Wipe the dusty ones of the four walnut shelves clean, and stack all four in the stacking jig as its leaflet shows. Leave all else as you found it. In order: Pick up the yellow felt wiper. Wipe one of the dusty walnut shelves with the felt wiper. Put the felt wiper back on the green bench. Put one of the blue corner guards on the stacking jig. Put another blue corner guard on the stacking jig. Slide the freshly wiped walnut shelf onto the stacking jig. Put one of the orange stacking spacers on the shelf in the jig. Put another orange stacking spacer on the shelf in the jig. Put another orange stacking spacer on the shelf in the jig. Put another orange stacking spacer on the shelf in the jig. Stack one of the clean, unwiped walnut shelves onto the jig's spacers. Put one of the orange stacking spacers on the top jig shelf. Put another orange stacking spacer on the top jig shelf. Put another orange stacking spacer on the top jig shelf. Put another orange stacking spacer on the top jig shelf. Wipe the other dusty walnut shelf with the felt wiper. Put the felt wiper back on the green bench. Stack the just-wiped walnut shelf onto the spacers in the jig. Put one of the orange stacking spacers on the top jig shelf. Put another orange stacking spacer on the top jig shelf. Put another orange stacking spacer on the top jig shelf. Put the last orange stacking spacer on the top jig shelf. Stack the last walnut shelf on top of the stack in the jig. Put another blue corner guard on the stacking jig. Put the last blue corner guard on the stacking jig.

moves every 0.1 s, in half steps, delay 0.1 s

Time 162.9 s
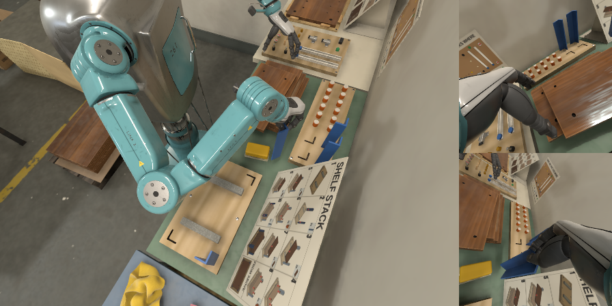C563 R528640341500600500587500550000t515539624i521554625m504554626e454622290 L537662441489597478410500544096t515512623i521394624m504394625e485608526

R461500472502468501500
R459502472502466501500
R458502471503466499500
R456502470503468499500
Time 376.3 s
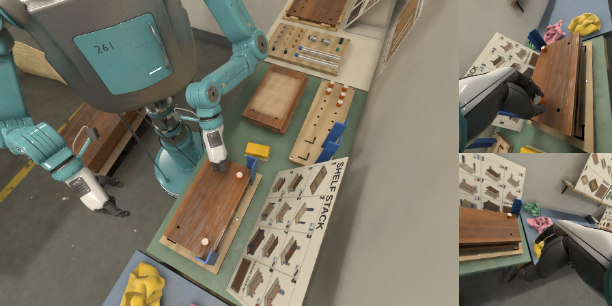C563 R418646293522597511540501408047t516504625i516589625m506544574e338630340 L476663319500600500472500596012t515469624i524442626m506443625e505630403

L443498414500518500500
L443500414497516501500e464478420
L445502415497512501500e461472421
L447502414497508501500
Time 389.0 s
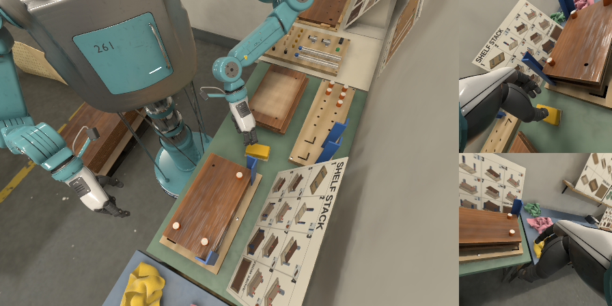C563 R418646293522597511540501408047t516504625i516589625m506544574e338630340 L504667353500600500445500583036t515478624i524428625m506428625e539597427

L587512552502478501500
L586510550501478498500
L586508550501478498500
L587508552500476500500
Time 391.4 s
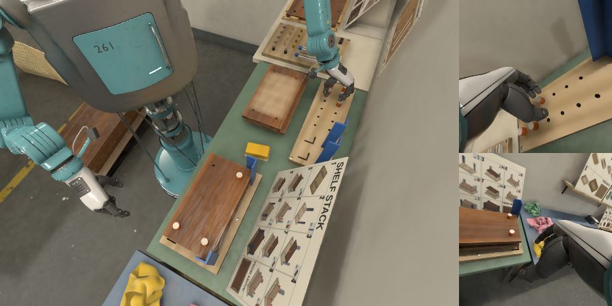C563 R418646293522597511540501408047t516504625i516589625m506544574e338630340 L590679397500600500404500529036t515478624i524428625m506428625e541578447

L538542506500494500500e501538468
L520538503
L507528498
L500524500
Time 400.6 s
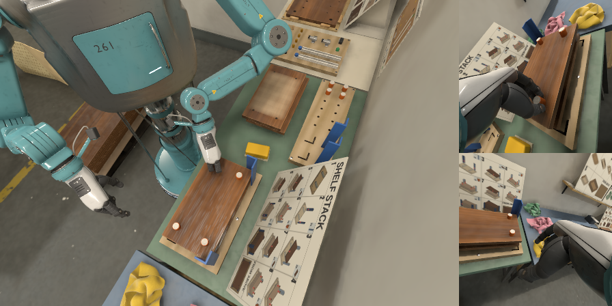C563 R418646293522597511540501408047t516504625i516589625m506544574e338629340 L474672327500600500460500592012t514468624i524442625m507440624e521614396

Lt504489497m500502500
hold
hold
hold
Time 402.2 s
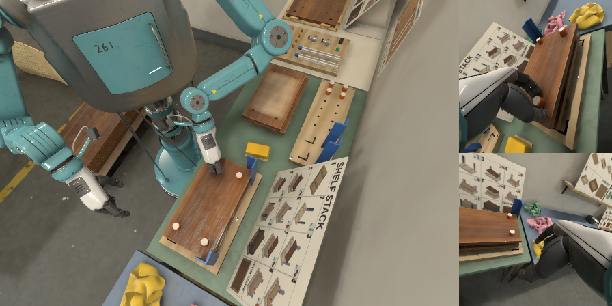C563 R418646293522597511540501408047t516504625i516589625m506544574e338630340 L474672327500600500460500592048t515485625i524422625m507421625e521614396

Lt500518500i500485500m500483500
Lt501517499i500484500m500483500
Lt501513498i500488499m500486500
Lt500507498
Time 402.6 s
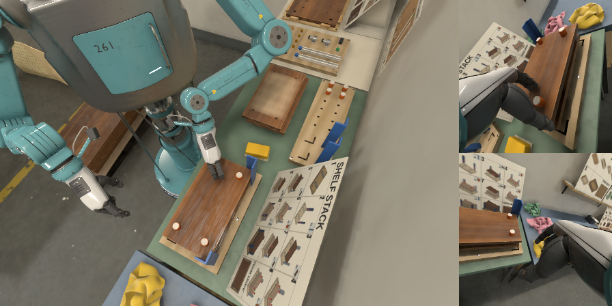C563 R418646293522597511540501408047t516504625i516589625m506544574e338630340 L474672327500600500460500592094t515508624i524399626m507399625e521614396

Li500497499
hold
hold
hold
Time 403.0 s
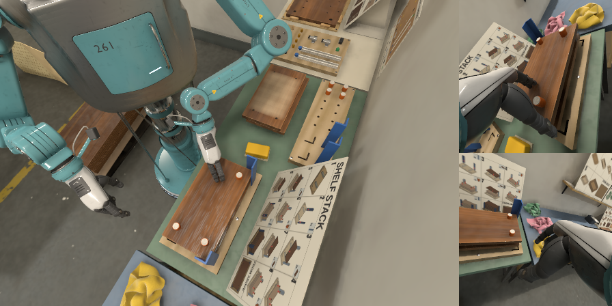C563 R418646293522597511540501408047t516504625i516589625m506544574e338630340 L474672327500600500460500592096t515512623i524396625m507394625e521614396

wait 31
L498498499
L498496499
L500494500
L500490500
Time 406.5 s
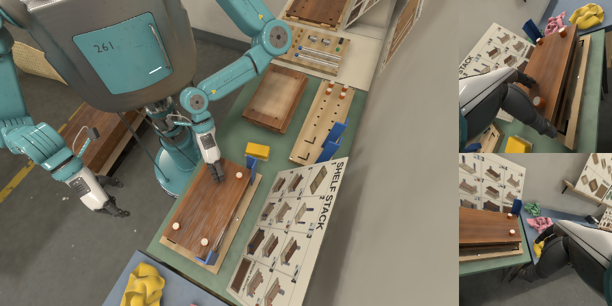C563 R418646293522597511540501408047t516504625i516589625m506544574e338630340 L473671327500600500460500592096t515512623i524394624m507394625e521614396

L500484500
L502480501
L503478499
L501478498
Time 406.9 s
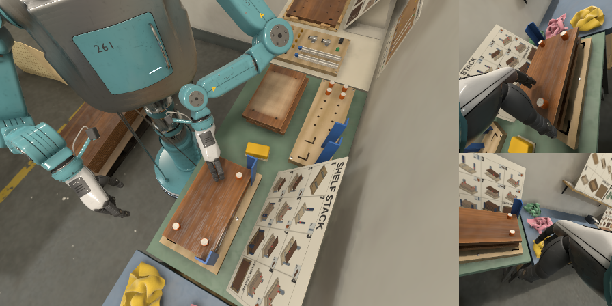C563 R418646293522597511540501408047t516504625i516589625m506544574e338630340 L474667327500600500460500592096t515512623i524394624m507394625e522613395

L507482505501496498500
L516488519501490498500
L528494534500482500500
L538498547500474500500
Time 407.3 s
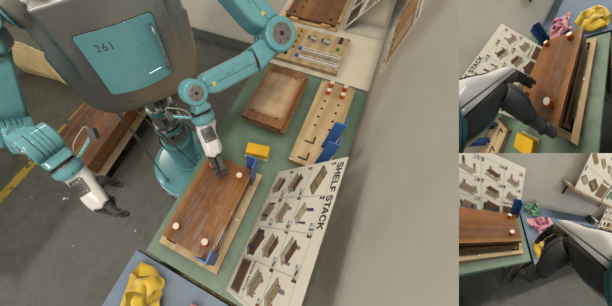C563 R418646292522597511540501408047t516504625i516589625m506544574e338630340 L477664331500600500453500588096t515512623i524394624m507394625e524612398

L544502549498468499500e518498537
L543508544500466500500
L544510536500466500500
L544510532500468500500
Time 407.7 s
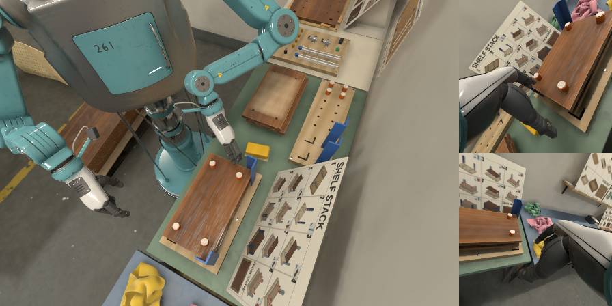C563 R418646293522597511540501408047t516504625i516589625m506544574e338630340 L486666340500600500433500575096t515512623i524394624m507394625e527612406

L543512527501468498500
L543516523501468498500
L542518520500468500500
L543518523500468500500
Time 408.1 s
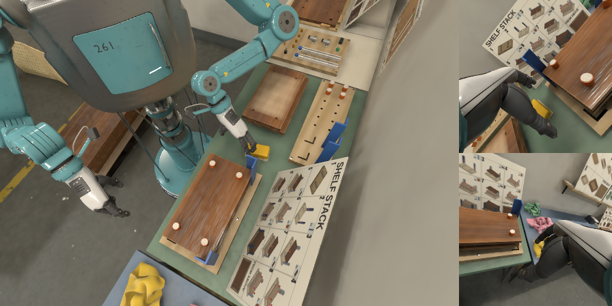C563 R418646293522597511540501408047t516504625i516589625m506544574e338630340 L496669345500600500418500557096t515512623i524394624m507394625e528613411

L543520523500466500500
L545522521500466500500e503498514
L547530518500470500500
L550544508501476498500
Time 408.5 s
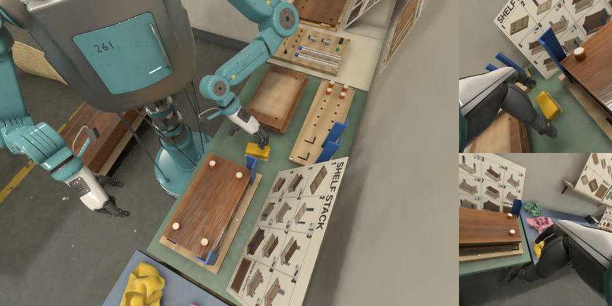C563 R418646293522597511540501408047t516504625i516589625m506544574e338629340 L505674350500600500407500536096t515512623i524394624m507394625e528613415

L548554503501482498500
L537560497500488500500
L523554496
L510544495500498500500
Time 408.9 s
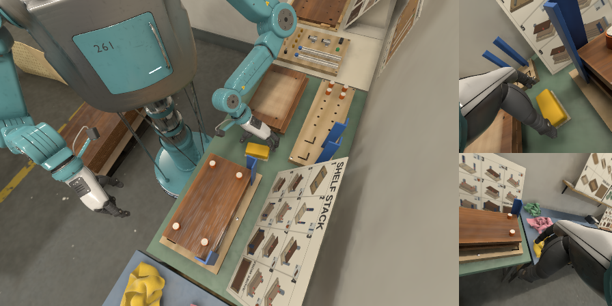C563 R418646293522597511540501408047t516504625i516589625m506544574e338629340 L513686350500600500404500526096t515512623i524394624m507394625e526616416

L503534497
L500530500
L497526501e496506494
L499522502
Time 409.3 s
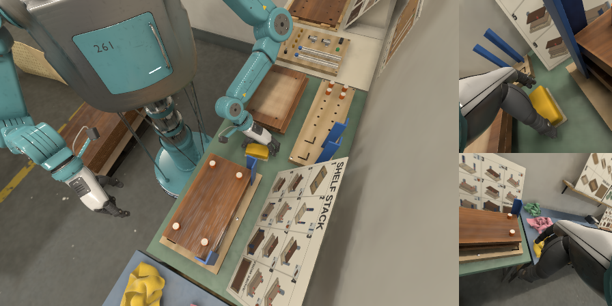C563 R418646293522597511540501408047t516504625i516589625m506544574e338630340 L514692350500600500403500526096t515512623i524394624m507394625e524618415

L503516499
L503512499
L501506498
hold
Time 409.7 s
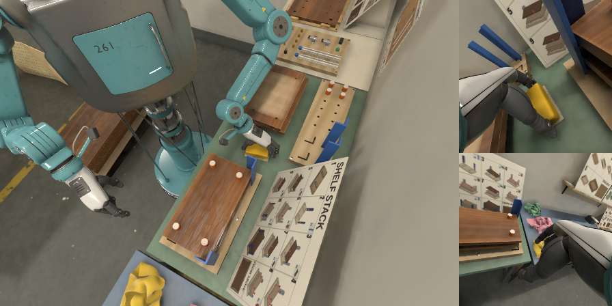C563 R418646293522597511540501408047t516504625i516589625m506544574e338630340 L514695349500600500403500526096t515513623i524394624m507394625e524619414

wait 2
Lt500495502i500505501m499505500
L497500501
Li500505501m500505500
Lt501502500i500505500m500505500
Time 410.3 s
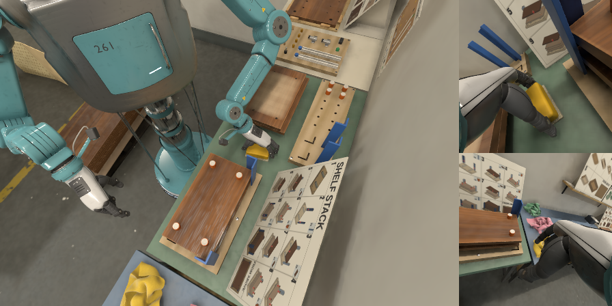C563 R418646293522597511540501408047t516504625i516589625m506544574e338630340 L513695350500600500403500526095t515509624i524400625m506399625e524619414

Li500505500m500505500
L500502500t500503499i500504500m500505500
Li500504500m500505500
Li500504500m500505500
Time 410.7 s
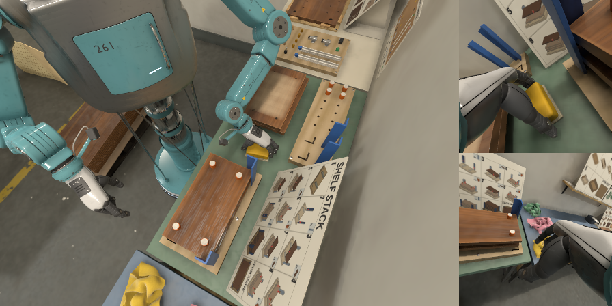C563 R418646293522597511540501408047t516504625i516589625m506544574e338630340 L514695350500600500403500526092t515512623i524406626m506405625e524619414

Li500504500m500505500
Li500504500m500505500
Lt500494502i500499500m500501500
Lt500482504i500504500m500504500
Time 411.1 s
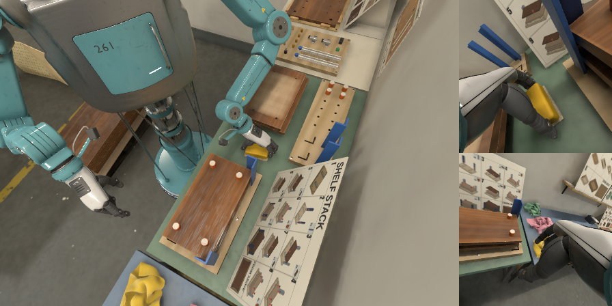C563 R418646293522597511540501408047t516504625i516589625m506544574e338630340 L514695350500600500403500526089t515513623i524409626m506409625e524619414

Lt501471504i499510500m500509499
Lt501466503i499516500m500516498
Lt501472502i499517500m500517498
Lt500475501i499518500m500518498
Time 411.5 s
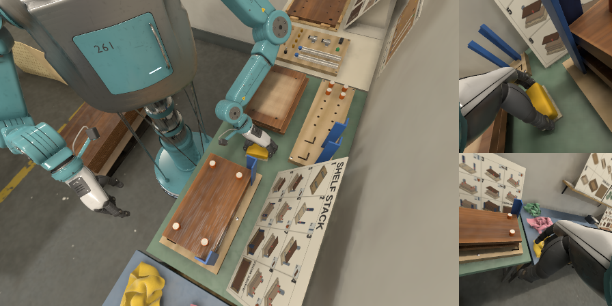C563 R418646293522597511540501408047t516504625i516589625m506544574e338630340 L513695350500600500403500526075t515500626i524411626m506410625e524619414

L500498500
L500482500t500476500
L500462500
L504446506
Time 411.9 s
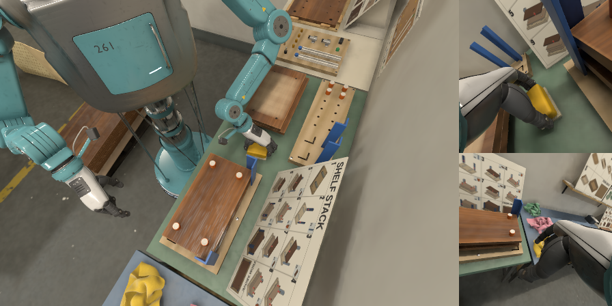C563 R418646293522597511540501408047t516504625i516589625m506544574e338630340 L513691350500600500403500526068t515497626i523415626m507415625e525618415

L511440515500502500500t501476498i499515498m499514497
L520446531499506497500
L527456547499510497500t501475498m499514497
L531464559499512497500e539446555
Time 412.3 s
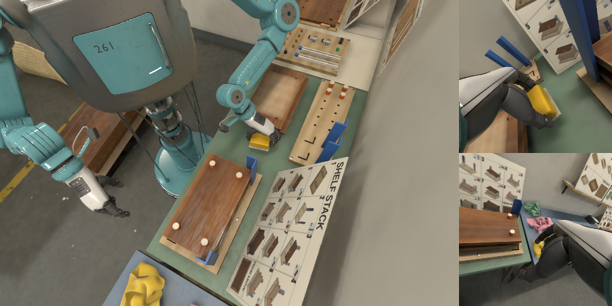C563 R418646292522597511540501408047t516504625i516589625m506544574e338630340 L516681354501600499404502529065t515497625i523418625m506417625e529613419

L533468564499514497500
L535480567501514498500
L536494567501514498500
L534500562501512498500
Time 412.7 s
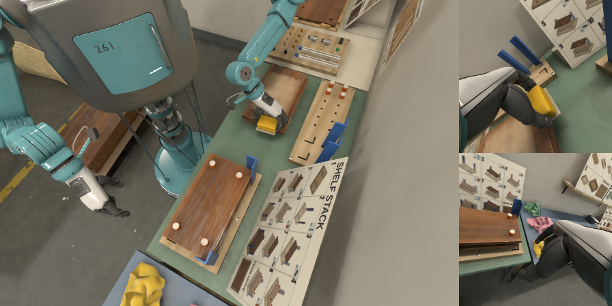C563 R418646293522597511540501408047t516504625i516589625m506544574e338630340 L525675370503600498408504540063t515496625i523418625m506418625e538598436

L528504556500512500500
L517514534
L508522514500502500500
L501518503
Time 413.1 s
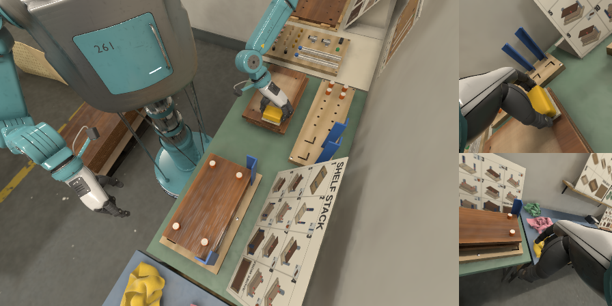C563 R418646293522597511540501408047t516504625i516589625m506544574e338630340 L529678377503600498411504545063t515496625i523418625m506418625e539592442

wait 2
Lm500511498
hold
L501504498
L501508498
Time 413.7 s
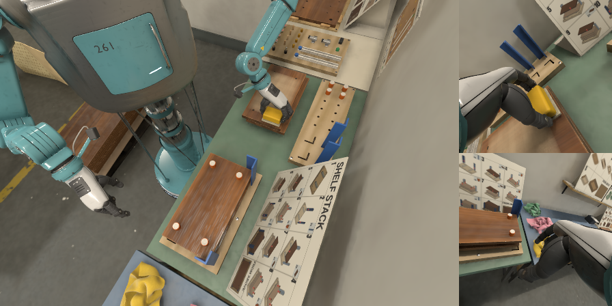C563 R418646293522597511540501408047t516504625i516589625m506544574e338630340 L529679378503600498411504545063t515496625i523418625m506418625e539593442

L500510500
L500508500
L499508502
L499506502
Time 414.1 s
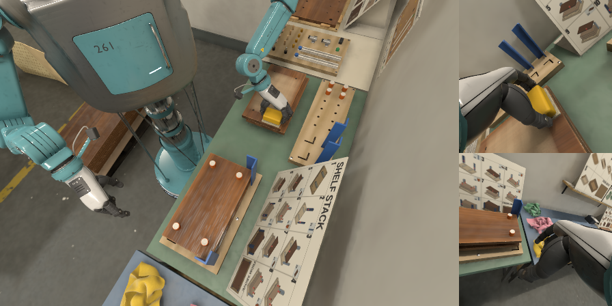C563 R418646293522597511540501408047t516504625i516589625m506544574e338630340 L529680377503600498411504545063t515496625i523418625m506418625e538594441

L499504502
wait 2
L502504505
L508504514
L512504526
L516504536
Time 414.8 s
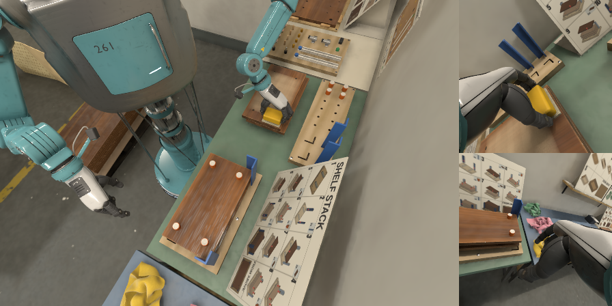C563 R418646292522597511540501408047t516504625i516589625m506544574e338630340 L530680379503600498411504544063t516496625i523418625m506418625e539592443

L521504540t499477499i500512499m500510499
L521504540
L520504542
L520504542
